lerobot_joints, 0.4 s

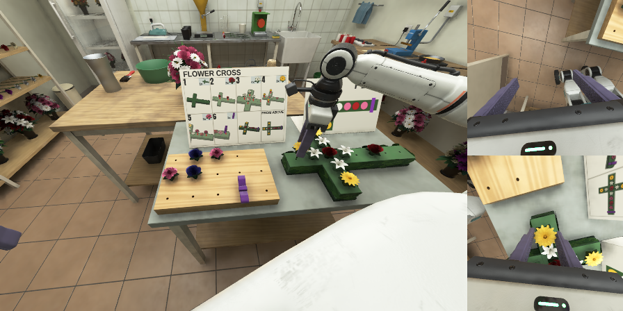R joints 85 80 -77 112 92 -98 -15, 385 -406 66, 0 0 -100, 73 -69 0, 48. L joints 110 69 -83 119 -70 109 -126, 352 308 175, 0 0 -100, 0 -100 0, 128. Torso joints 356. Base. Head -26 46. Camera 142 -35 429, 62 -30 -73, -44 -90 0
{"right_j1.pos": 84.9, "right_j2.pos": 80.4, "right_j3.pos": -76.7, "right_j4.pos": 111.8, "right_j5.pos": 92.2, "right_j6.pos": -97.9, "right_j7.pos": -15.3, "right_grip.pos": 38, "left_j1.pos": 110.0, "left_j2.pos": 69.3, "left_j3.pos": -82.8, "left_j4.pos": 119.1, "left_j5.pos": -70.4, "left_j6.pos": 108.8, "left_j7.pos": -126.4, "left_grip.pos": 100, "t1.pos": 355.9, "forward.pos": 0.0, "left.pos": 0.0, "turn_left.pos": 0.0, "pan.pos": -25.9, "tilt.pos": 46.5}

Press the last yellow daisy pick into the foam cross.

{"right_j1.pos": 82.1, "right_j2.pos": 80.9, "right_j3.pos": -78.0, "right_j4.pos": 112.3, "right_j5.pos": 90.4, "right_j6.pos": -94.4, "right_j7.pos": -15.4, "right_grip.pos": 30, "left_j1.pos": 110.0, "left_j2.pos": 69.3, "left_j3.pos": -82.8, "left_j4.pos": 119.1, "left_j5.pos": -70.4, "left_j6.pos": 108.8, "left_j7.pos": -126.4, "left_grip.pos": 100, "t1.pos": 355.9, "forward.pos": 0.0, "left.pos": 0.0, "turn_left.pos": 0.0, "pan.pos": -25.8, "tilt.pos": 46.5}
